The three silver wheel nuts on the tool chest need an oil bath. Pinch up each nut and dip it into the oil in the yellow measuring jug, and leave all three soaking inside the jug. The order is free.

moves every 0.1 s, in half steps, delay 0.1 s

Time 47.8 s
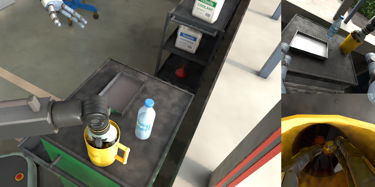C549 R490676338509599511599492489022t500481647i512521657m488518656e460619328 L445626443572537441457457421126t500575645i512426647m488426647e383610463

Rt500546493m500487498
Rt500560478i500489498m500487498
Rt500552473i500488498m500488498
Rt500532478m500494499
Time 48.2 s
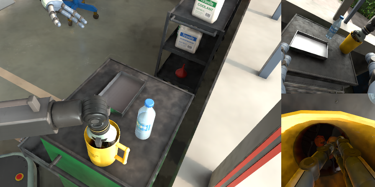C549 R490676338508599511599493489000t500512648i512518657m488514656e460619328 L445626443572537441457457421126t500575645i512426647m488426647e383610463

Rt500522485i500494499m500494499
Rt500517489i500488498m500490498
Rt500517488m500488498
Rt500516489i500487498
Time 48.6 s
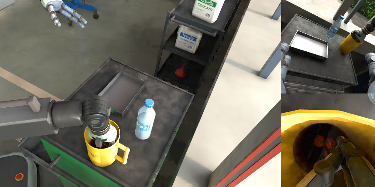C549 R490676338508599512599493489000t500522643i512523657m488521657e460619328 L445626443572537441457457421126t500575645i512426647m488426647e383610463

Rt500518487i500487498m500486497
R500498500t500517488m500485497
Rt500518487m500483497
Rt500517488m500483496
